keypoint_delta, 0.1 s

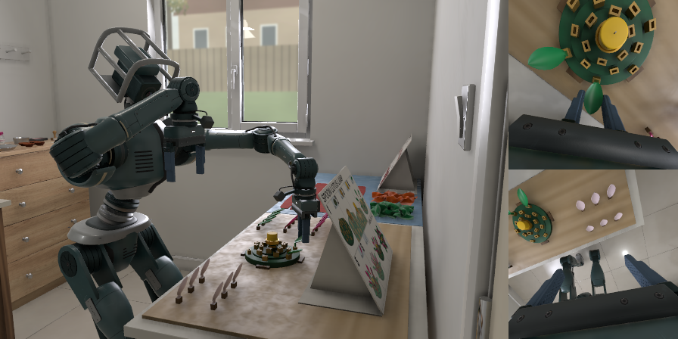R -173 201 1111, 0 100 0, -48 0 -88, 110. L 147 429 1285, -1 100 -1, -18 1 98, 31. Base. Camera 496, 0 17 99, 100 0 0

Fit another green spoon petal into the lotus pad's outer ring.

L500505500501500495499500505 B500500500
